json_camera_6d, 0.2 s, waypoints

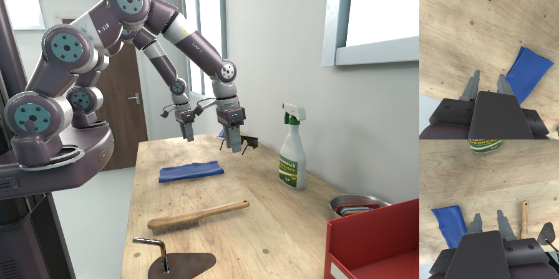R 75 20 691, 17 93 31, 27 26 -93, 36. L -95 -11 984, 15 92 36, 47 25 -84, 41. Camera 1274, -6 -96 -28
{"right": {"position": [0.075, 0.020, 0.691], "rotation": [0.946, -0.246, 0.210, 0.273, 0.258, -0.927], "gripper": 0.036}, "left": {"position": [-0.095, -0.011, 0.984], "rotation": [0.868, -0.295, 0.399, 0.474, 0.252, -0.844], "gripper": 0.041}}

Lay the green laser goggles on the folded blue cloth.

{"right": {"position": [0.075, 0.020, 0.691], "rotation": [0.946, -0.246, 0.210, 0.273, 0.258, -0.927], "gripper": 0.036}, "left": {"position": [-0.052, -0.028, 1.020], "rotation": [0.809, -0.379, 0.450, 0.555, 0.240, -0.797], "gripper": 0.046}}
